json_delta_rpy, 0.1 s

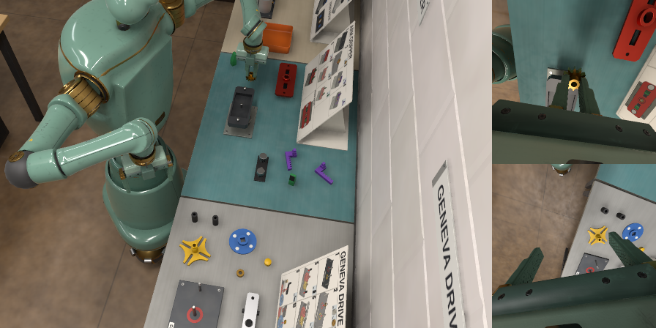R 369 -344 278, 0 0 -100, 65 76 0, 110. L 362 312 145, 1 0 -100, 96 28 1, 17. Base. Camera 910 -882 1407, -24 53 -82, 88 46 4

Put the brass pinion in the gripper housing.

{"left": {"position": {"x": 3.1, "y": -22.2, "z": 3.7}, "rotation": {"roll": 0.0, "pitch": 0.1, "yaw": -1.1}, "grip": 0.00}}
